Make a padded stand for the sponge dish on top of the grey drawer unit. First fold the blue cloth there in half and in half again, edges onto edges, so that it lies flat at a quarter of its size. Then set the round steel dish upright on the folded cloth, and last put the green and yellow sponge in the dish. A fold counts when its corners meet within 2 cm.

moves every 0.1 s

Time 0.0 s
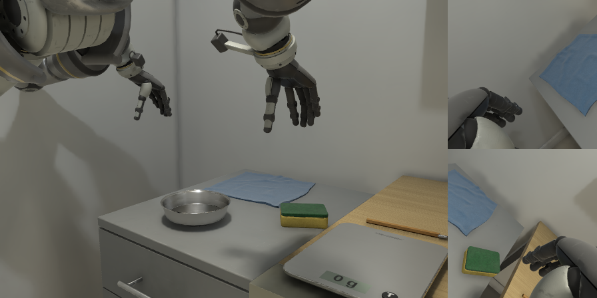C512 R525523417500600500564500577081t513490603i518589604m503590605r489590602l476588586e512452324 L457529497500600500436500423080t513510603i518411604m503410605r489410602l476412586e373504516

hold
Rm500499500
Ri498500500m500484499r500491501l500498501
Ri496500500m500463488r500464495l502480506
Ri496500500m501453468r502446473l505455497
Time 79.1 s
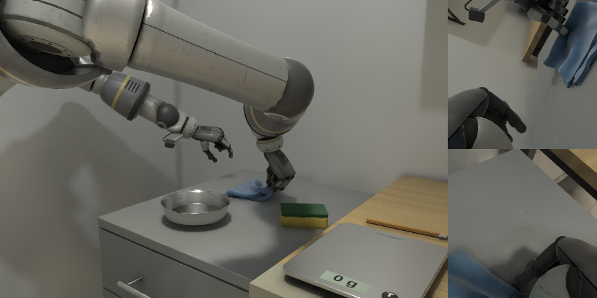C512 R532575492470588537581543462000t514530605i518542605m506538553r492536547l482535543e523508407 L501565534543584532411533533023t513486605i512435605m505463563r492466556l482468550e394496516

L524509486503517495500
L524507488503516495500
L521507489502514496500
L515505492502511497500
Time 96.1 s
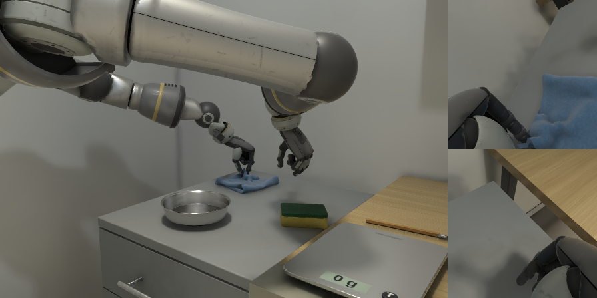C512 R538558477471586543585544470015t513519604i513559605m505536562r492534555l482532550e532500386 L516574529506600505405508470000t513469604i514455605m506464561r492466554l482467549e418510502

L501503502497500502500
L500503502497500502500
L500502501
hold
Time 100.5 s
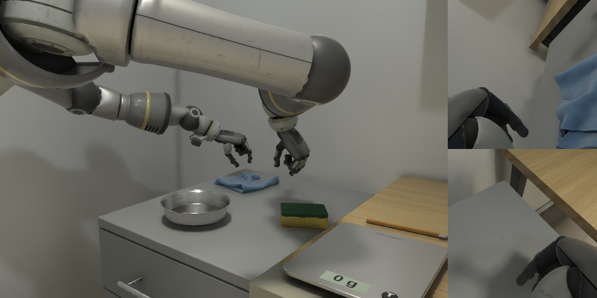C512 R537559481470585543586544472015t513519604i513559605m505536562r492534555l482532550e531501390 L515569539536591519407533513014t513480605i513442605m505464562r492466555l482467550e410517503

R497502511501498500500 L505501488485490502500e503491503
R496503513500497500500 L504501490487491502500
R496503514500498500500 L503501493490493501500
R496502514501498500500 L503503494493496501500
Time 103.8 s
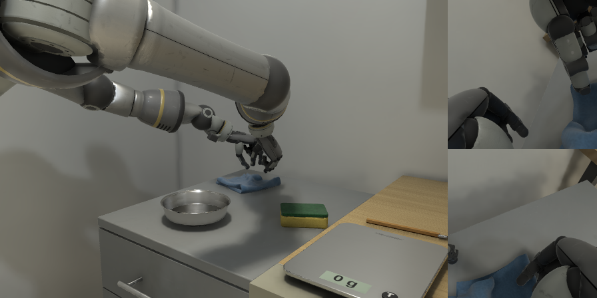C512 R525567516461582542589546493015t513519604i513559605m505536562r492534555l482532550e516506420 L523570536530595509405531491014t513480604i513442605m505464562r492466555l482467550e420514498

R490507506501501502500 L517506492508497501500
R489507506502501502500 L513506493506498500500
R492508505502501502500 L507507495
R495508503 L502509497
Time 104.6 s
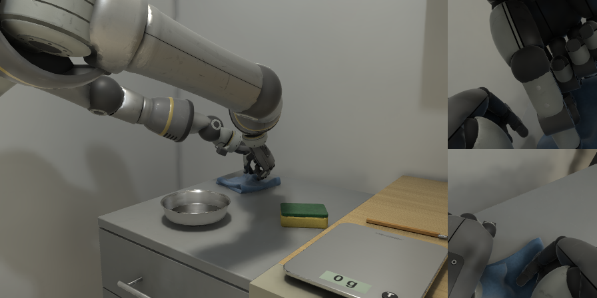C512 R521573518460580544587548493015t513519604i513559605m505536562r492534555l482532550e512510422 L528576532530594516405532492013t512479604i513442605m505464562r492466555l482467550e428516491

R501507498
R502505497 Lt501502501
R504502495
R505500494
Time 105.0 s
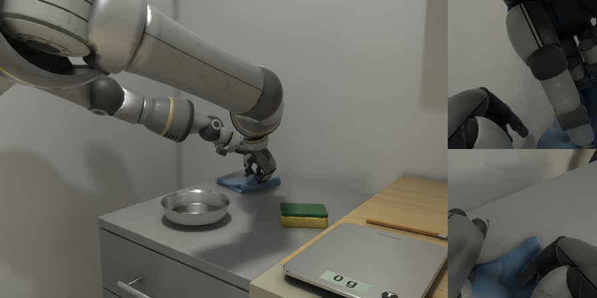C512 R522574516460580544587548493015t513519604i513559605m505536562r492534555l482532550e513511421 L528576532530594516405531492013t512478604i513442605m505464562r492466555l482467550e428516491

R505500494 Lt501503501
R505500495
R505500495 Lt501504501
R505500495
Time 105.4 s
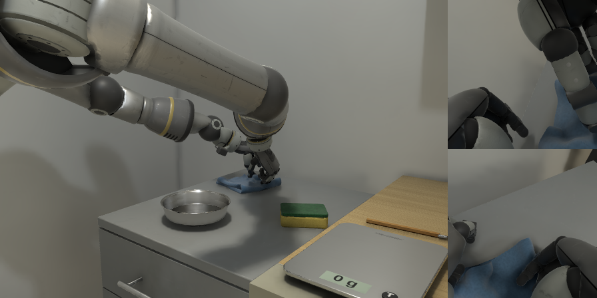C512 R524574513460580544587548493015t513519604i513559605m505536562r492534555l482532550e515511418 L528576532530594516405531492013t512479605i513442605m505464562r492466555l482467550e428516491

R504500495
R503500497 Lt502505500
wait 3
Lt502505501
hold
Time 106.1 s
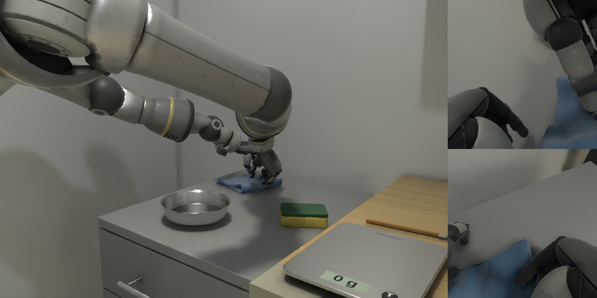C512 R525574512460580544587548493015t513519604i513559605m505536562r492534555l482532550e516511417 L528576532530594516405531492013t512479604i513442605m505464562r492466555l482467550e428516491

L499503499t502506501
L498503499
L497503499
R500501500 L496503499
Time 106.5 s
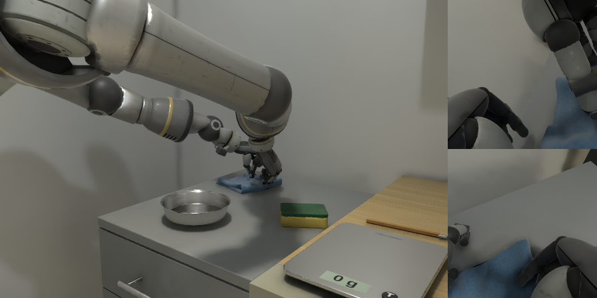C512 R525574512460580544587548493015t513519604i513559605m505536562r492534555l482532550e516511417 L528576532530594516405531492014t513479604i513442605m505464562r492466555l482467550e427517492

R500502500
R500503499 L498503499
R501503499 Lt501506502
R503502497
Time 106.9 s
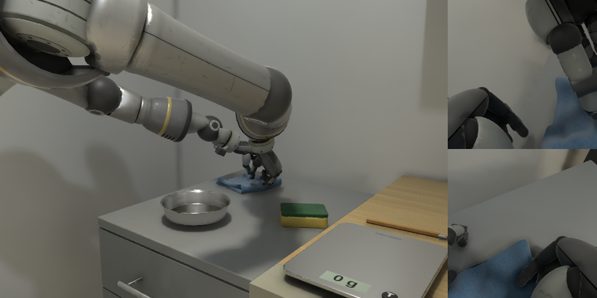C512 R525575512460580544587548493015t513519604i513558605m505536562r492534555l482532550e516511417 L527576532530594516405532492014t513480605i513442605m505464562r492466555l482467550e426517493

R505501496i499501500
R505501495 Lt501507501
R505501496
R505501496
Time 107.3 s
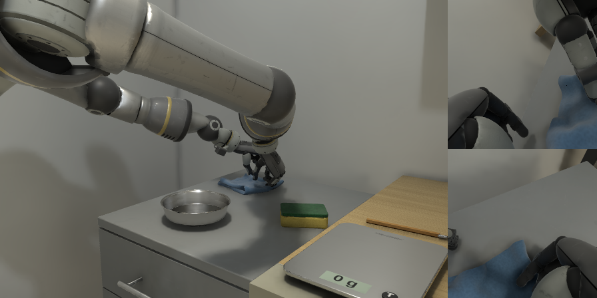C512 R527575510460580544587548493015t513519604i513557605m505536562r492534555l482532550e517511415 L527576532530594516405532492014t513480605i513442605m505464562r492466555l482467550e426517493

R504501497i499502500 Lt501507500
hold
Ri499503501
hold
Ri499504501
L499502500
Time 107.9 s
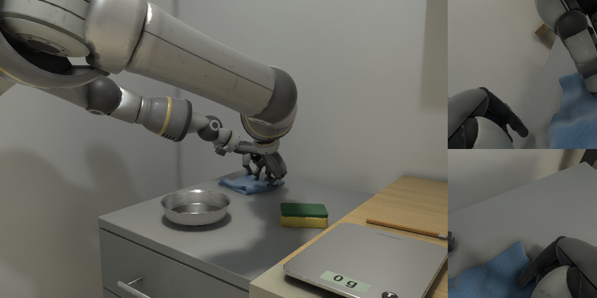C512 R528575509460580544587548493015t513519604i513557605m505536562r492534555l482532550e518511414 L527576532530594516405532492015t513480604i513442605m505464562r492466555l482467550e426517493

L501497501
L501493502
Ri499505500 L500491503t500502500e498491507
L497490506t499496500
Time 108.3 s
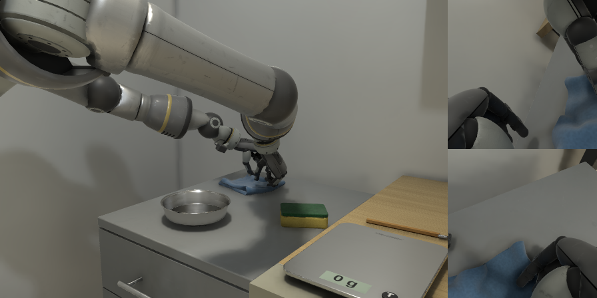C512 R528575509460580544587548493015t513519604i513558605m505536562r492534555l482532550e518511414 L527573532530594516405531492020t514486605i513442605m505464562r492466555l482467550e425515495

L493490509t499495500
R500501500 L491491509t499495500
L491492508
Ri500504501 L494495505
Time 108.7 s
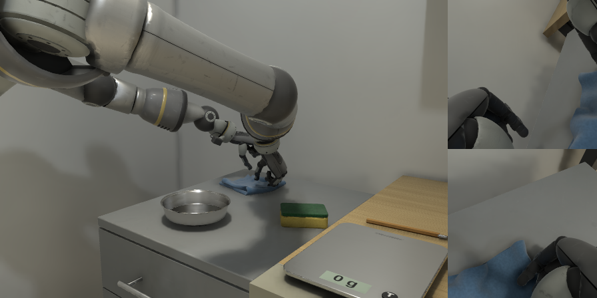C512 R528575509460580544587548493015t513519604i512559605m505536562r492534555l482532550e518511414 L524569536530594516405531492015t513481605i513442605m505464562r492466555l482467550e421512499

hold
hold
Ri499504501
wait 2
Ri499503500
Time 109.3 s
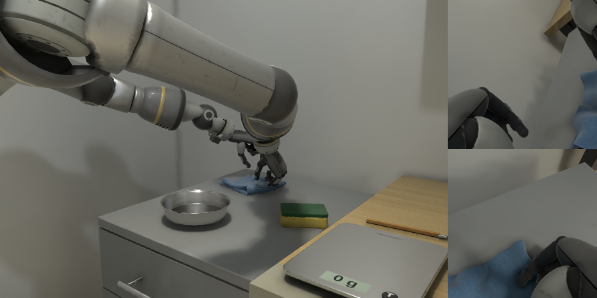C512 R528575509460580544587548493016t513519604i513559606m505536562r492534555l482532550e518511414 L523569537530594516405531492015t513480605i513442605m505464562r492466555l482467550e420512500

L501501501
hold
hold
hold
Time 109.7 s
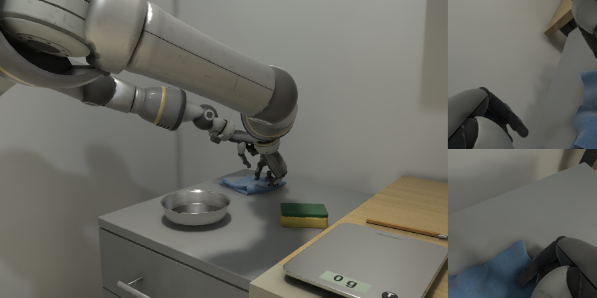C512 R528575509460580544587548493015t513519604i513559605m505536562r492534555l482532550e518511414 L524569537530594516405531492015t513480605i513442605m505464562r492466555l482467550e421512499

R500502500 L504502492
R500503500 L508503484
L511503481
R499503500 L510504483
